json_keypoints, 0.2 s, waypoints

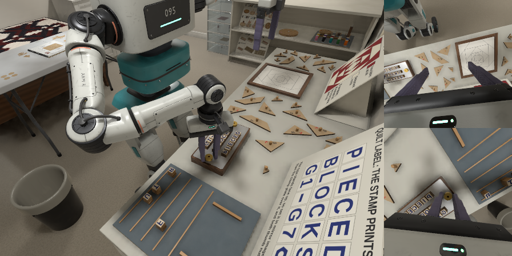R 418 -153 829, 0 0 -100, -64 -77 0, 32. L 339 340 1037, 0 0 -100, 0 100 0, 128. Base. Camera 691 -540 1387, -49 56 -67, 77 63 -4
{"right": {"points": [418.2, -152.3, 948.7, 434.5, -132.6, 828.6, 401.2, -172.5, 828.8]}, "left": {"points": [339.2, 340.1, 1156.9, 339.1, 414.1, 1036.9, 339.4, 266.1, 1037.0]}, "base": [0.0, 0.0, 0.000]}

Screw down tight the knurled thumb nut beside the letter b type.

{"right": {"points": [417.9, -152.8, 948.9, 414.1, -126.8, 829.0, 422.0, -178.1, 828.8]}, "left": {"points": [339.7, 339.8, 1157.3, 339.7, 413.8, 1037.2, 339.9, 265.8, 1037.3]}, "base": [-0.4, 0.0, 0.000]}
